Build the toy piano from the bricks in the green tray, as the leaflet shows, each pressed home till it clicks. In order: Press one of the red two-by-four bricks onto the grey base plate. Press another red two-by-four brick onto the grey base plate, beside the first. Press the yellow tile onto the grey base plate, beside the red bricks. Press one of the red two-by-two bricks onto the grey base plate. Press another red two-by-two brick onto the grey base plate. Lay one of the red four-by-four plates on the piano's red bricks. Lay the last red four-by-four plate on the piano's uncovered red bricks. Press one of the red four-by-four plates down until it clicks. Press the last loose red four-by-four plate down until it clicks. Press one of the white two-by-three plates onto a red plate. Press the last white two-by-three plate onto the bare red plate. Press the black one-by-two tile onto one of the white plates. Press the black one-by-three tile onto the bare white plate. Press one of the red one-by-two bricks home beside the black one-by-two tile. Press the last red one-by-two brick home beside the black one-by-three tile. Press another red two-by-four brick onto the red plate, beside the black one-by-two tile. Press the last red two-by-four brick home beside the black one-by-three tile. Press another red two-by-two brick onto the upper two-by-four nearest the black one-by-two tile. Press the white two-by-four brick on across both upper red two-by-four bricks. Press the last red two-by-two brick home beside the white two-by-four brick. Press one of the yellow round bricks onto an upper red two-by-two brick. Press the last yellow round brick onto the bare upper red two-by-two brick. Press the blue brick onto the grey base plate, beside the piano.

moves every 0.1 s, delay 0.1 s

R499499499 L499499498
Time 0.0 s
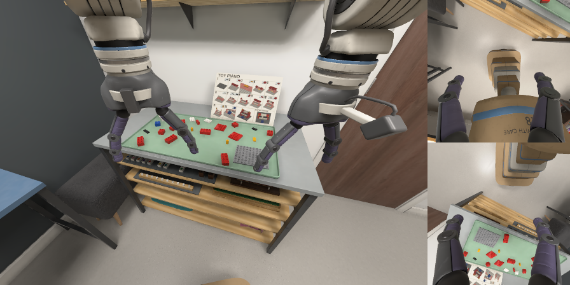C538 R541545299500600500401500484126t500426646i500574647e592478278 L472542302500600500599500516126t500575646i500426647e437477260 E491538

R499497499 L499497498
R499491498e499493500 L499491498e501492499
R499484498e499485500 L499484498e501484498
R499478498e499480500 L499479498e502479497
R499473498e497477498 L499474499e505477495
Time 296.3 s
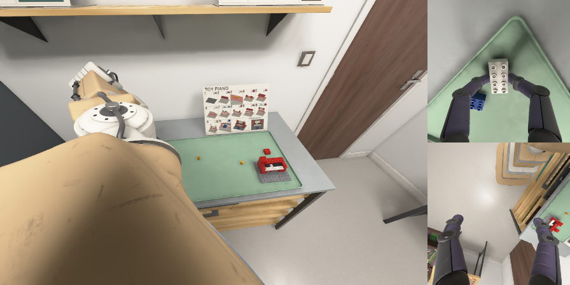C545 R585543223500600500446500584126t500426646i500574647e587476168 L413649384500600501552500585027t500522646i500479647e419537345 E558546

L499481498
L500486498
hold
L500498499
hold
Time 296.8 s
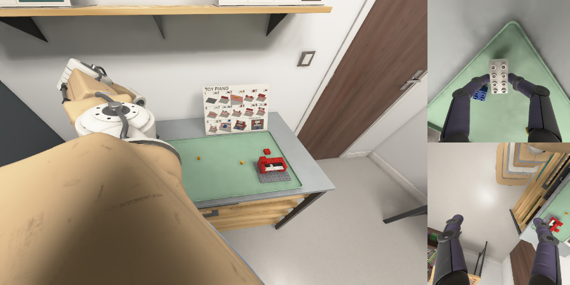C545 R585543223500600500446500584126t500426646i500574647e587476168 L414643384500600500552500585027t500522646i500479647e416535343 E558546

hold
B505498500
B513494500
B522489500
B531485500
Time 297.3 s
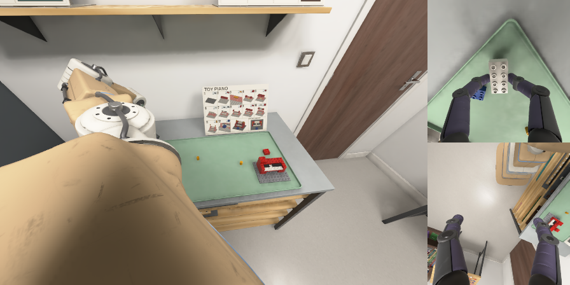C545 R586542223500600500446500584126t500426646i500574647e590476168 L414643384500600500552499585027t500522646i500479647e419535343 E558546

B537483499
B541481499
B545479500
B545479500
B543480499
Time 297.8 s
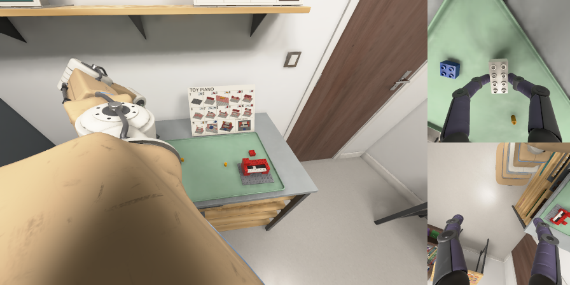C545 R586543223500600500446500584126t500426646i500574647e587476168 L414643384500600500552500585027t500522646i500479647e416535343 E558546

B540481499
B534484500
B527487500
B518491500
B509496500
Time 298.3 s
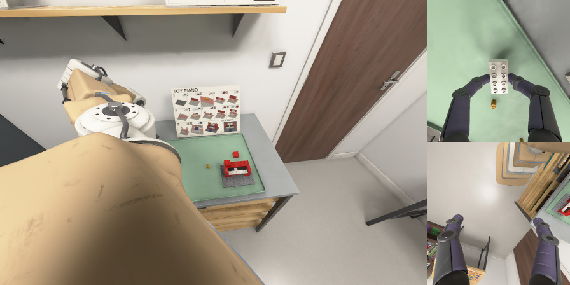C545 R585543223500600500446500584126t500426646i500574647e586475168 L413643384500600500552500585027t500522646i500479647e416535343 E558546

hold
hold
hold
hold
hold
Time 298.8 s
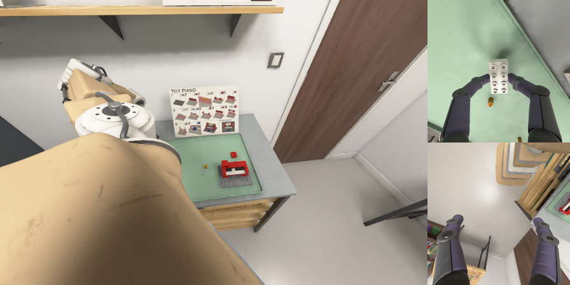C545 R585543223500600500446500584126t500426646i500574647e587476168 L414643384500600500552500585027t500522646i500479647e416535343 E558546

hold
hold
L512492495500498500500
L526484492500496500500
L539480488500494500500
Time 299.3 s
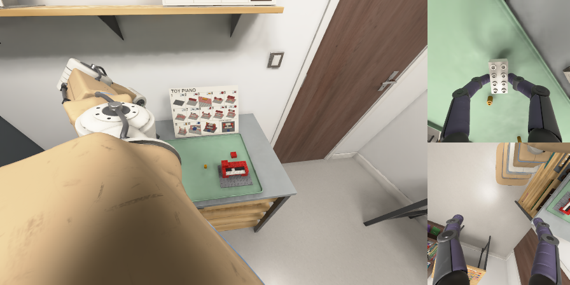C545 R585543223500600500446500584126t500426646i500574647e587476168 L418641383500600500550500586027t500522646i500479647e415533341 E558546

L548479486500493500500
L552479485500492500500
L553480485499492500500
L552482485499492499500
L553483485499492499500
